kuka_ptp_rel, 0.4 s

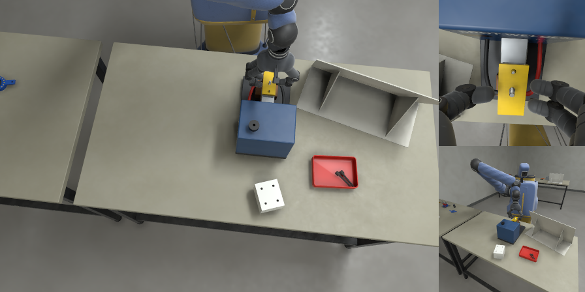R joints 132 15 -107 121 -64 31 -64, 551 74 154, 1 0 -100, -15 -99 0, 48, tips 0 -36 160, 15 35 161, -15 34 161. Torso joints 494. Base. Camera 1124 -106 1192, -32 0 -95, 3 100 -1

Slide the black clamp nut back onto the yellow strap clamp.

PTP_REL {A1 3.28, A2 1.07, A3 -1.67, A4 -4.83, A5 -1.24, A6 4.65, A7 -8.13}
GRIP(44.1)
SET_thumb({thumb_x 0.0, thumb_y -1.2, thumb_z -0.1})
SET_index({index_x 0.0, index_y 2.2, index_z -0.4})
SET_middle({middle_x 0.0, middle_y -0.9, middle_z -0.4})
